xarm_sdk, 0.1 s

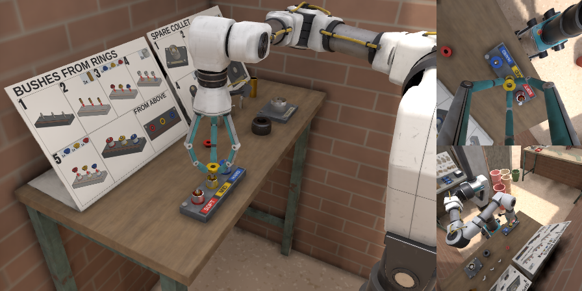R 436 63 76, 0 0 -100, -56 83 0, 26, tips 0 -19 199, 16 10 200, -17 10 200. Base. Camera 15 610 573, 50 -68 -54, -80 -60 0
arm.set_servo_cartesian([436.2, 62.6, 76.2, -180.0, 0.0, -145.7])
arm.set_gripper_position(125)
arm.move_thumb(0.0, -19.0, 199.5)
arm.move_index(16.5, 10.2, 200.0)
arm.move_middle(-16.5, 10.1, 200.0)
base.move(0.0, 0.0, 0.0)

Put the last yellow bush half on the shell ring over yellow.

arm.set_servo_cartesian([435.0, 66.3, 73.3, -180.0, 0.0, -145.4])
arm.set_gripper_position(55)
arm.move_thumb(0.0, -14.6, 198.2)
arm.move_index(10.2, 6.5, 198.2)
arm.move_middle(-10.2, 6.7, 198.2)
base.move(-0.1, 0.1, 0.0)
